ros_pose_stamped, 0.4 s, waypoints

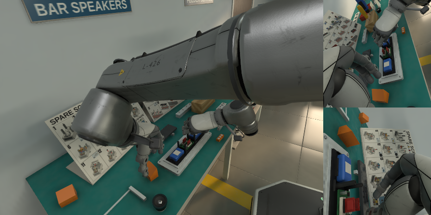R 576 200 98, 59 -31 -75, 69 68 26, 9, tips 16 33 135, 16 69 136, 7 47 80, -11 43 71. L 566 486 218, 0 0 -100, -21 98 0, 66, tips 12 -10 134, 26 -92 135, 7 -92 135, -11 -44 71. Base. Camera 347 744 565, 48 -73 -49, -86 -49 -11
right_pose: {position: {x: 0.5764, y: 0.2005, z: 0.0978}, orientation: {x: 0.400, y: 0.844, z: -0.016, w: 0.356}}
right_gripper: {position: 0.0089}
right_thumb: {thumb_x: 0.0156, thumb_y: 0.0327, thumb_z: 0.1348}
right_index: {index_x: 0.0164, index_y: 0.0685, index_z: 0.1356}
right_middle: {middle_x: 0.0066, middle_y: 0.0471, middle_z: 0.0805}
right_ring: {ring_x: -0.0106, ring_y: 0.0434, ring_z: 0.0713}
left_pose: {position: {x: 0.5662, y: 0.4861, z: 0.2179}, orientation: {x: 0.103, y: -0.995, z: 0.002, w: 0.001}}
left_gripper: {position: 0.0662}
left_thumb: {thumb_x: 0.0119, thumb_y: -0.0097, thumb_z: 0.1336}
left_index: {index_x: 0.0257, index_y: -0.0920, index_z: 0.1351}
left_middle: {middle_x: 0.0067, middle_y: -0.0923, middle_z: 0.1354}
left_ring: {ring_x: -0.0106, ring_y: -0.0437, ring_z: 0.0713}
base: {forward: 0.0000, left: 0.0000, turn_left: 0.000}

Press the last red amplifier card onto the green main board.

right_pose: {position: {x: 0.5792, y: 0.1998, z: 0.0988}, orientation: {x: 0.484, y: 0.824, z: -0.010, w: 0.295}}
right_gripper: {position: 0.0076}
right_thumb: {thumb_x: 0.0156, thumb_y: 0.0335, thumb_z: 0.1343}
right_index: {index_x: 0.0164, index_y: 0.0675, index_z: 0.1356}
right_middle: {middle_x: 0.0064, middle_y: 0.0471, middle_z: 0.0807}
right_ring: {ring_x: -0.0106, ring_y: 0.0434, ring_z: 0.0714}
left_pose: {position: {x: 0.5664, y: 0.4860, z: 0.2178}, orientation: {x: 0.103, y: -0.995, z: 0.002, w: 0.001}}
left_gripper: {position: 0.0664}
left_thumb: {thumb_x: 0.0122, thumb_y: -0.0098, thumb_z: 0.1336}
left_index: {index_x: 0.0257, index_y: -0.0916, index_z: 0.1351}
left_middle: {middle_x: 0.0066, middle_y: -0.0925, middle_z: 0.1354}
left_ring: {ring_x: -0.0105, ring_y: -0.0437, ring_z: 0.0714}
base: {forward: 0.0000, left: -0.0001, turn_left: 0.000}
